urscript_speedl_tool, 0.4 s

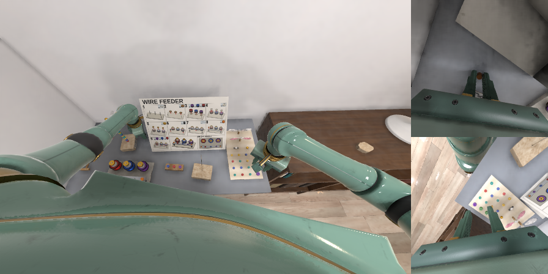R 218 528 186, 0 100 0, -80 0 60, 36. L -370 705 433, -1 100 0, 38 0 -92, 14. Base. Head 12 59. Camera 721, 0 86 52, 100 0 0

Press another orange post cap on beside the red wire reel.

speedl(in_tool([0.000, 0.000, 0.000, 0.00, 0.00, 0.00]), a=5) # right
rq_move(174) # right
speedl(in_tool([0.000, -0.002, -0.024, 0.00, 0.00, 0.00]), a=5) # left
rq_move(255) # left
set_base([0.000, 0.000, 0.000])
set_head([0.00, 0.00])
